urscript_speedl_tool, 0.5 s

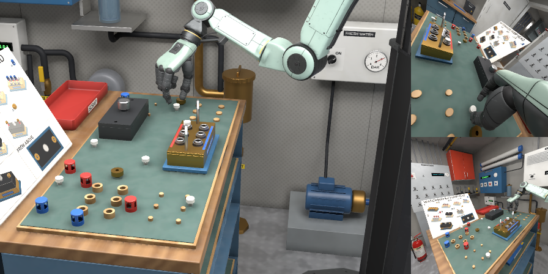R -84 663 1683, -2 100 -1, -76 -2 -65, 17, tips 20 31 149, 20 82 150, 8 52 89, -13 48 79. Base. Camera 720, 0 43 90, 100 -1 0

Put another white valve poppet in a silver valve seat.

speedl(in_tool([-0.002, -0.002, 0.045, 0.01, 0.02, 0.00]), a=5)
rq_move(249)
set_thumb([0.000, 0.019, 0.000])
set_index([0.002, -0.018, 0.001])
set_middle([0.000, 0.000, 0.000])
set_ring([0.000, 0.000, 0.000])
set_base([0.000, 0.000, 0.000])
